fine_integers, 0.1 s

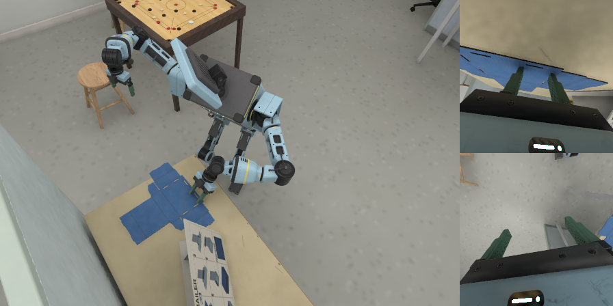R 355 -445 1085, 0 0 -100, 0 100 0, 110. L 601 130 869, 60 -24 -76, 38 93 0, 50. Base. Camera 1119 544 2251, -50 -23 -83, -48 88 4
35491,-44453,108518,-9,31404,-4,11000,60132,13043,86860,4688,23974,-1726,4995,0,0,0

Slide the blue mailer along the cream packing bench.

35503,-44464,108511,-9,31406,-2,11000,58997,12415,86565,4728,24041,-1738,4996,-4,19,0
